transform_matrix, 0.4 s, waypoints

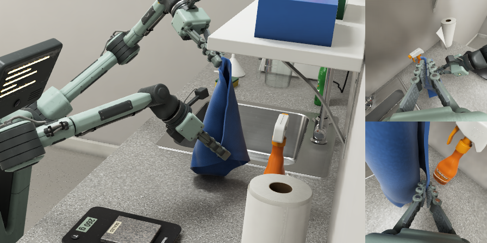R 667 91 1028, 60 47 -64, 61 -79 -1, 2. L 618 160 1241, 70 -51 -50, -59 -81 0, 3. Camera 929 -1228 1623, -25 90 -36, 95 30 7
right matrix: 0.509 0.614 0.604 0.667 0.390 -0.789 0.474 0.091 0.768 -0.006 -0.641 1.028; gripper: 0.002
left matrix: 0.407 -0.585 0.701 0.618 -0.291 -0.811 -0.508 0.160 0.866 0.002 -0.500 1.241; gripper: 0.003

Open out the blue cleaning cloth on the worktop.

right matrix: 0.507 0.607 0.612 0.667 0.390 -0.795 0.465 0.085 0.768 0.003 -0.640 1.035; gripper: 0.000
left matrix: 0.410 -0.578 0.705 0.621 -0.298 -0.816 -0.496 0.160 0.862 -0.007 -0.507 1.240; gripper: 0.000
